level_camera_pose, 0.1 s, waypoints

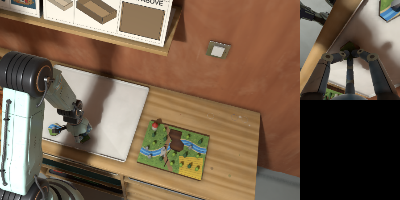R -263 1143 501, 0 100 0, 11 0 99, 8, tips 0 -10 145, 11 7 146, -11 6 146. Base. Camera 1200, 4 85 52, 100 -4 0
R434786375500600500511500599008t500500500i500500500m500500500 B500500500

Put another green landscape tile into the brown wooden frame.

R434781375500600500507500600009t500519489i476486482m523486483
